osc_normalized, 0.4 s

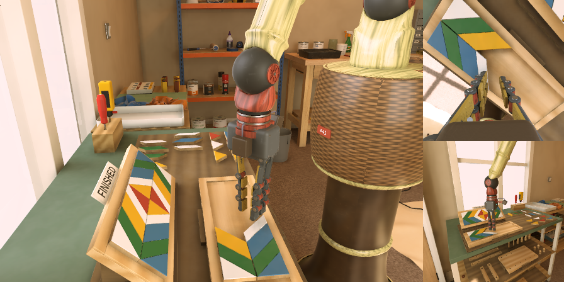R 572 246 75, 0 0 -100, 50 -87 0, 25. Base. Camera 837 759 445, -31 -88 -37, -94 34 -1

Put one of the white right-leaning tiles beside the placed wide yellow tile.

[-0.001, -0.596, 0.002, 0.008, -0.002, -0.236, 0.56, 0.000, 0.000, 0.000]
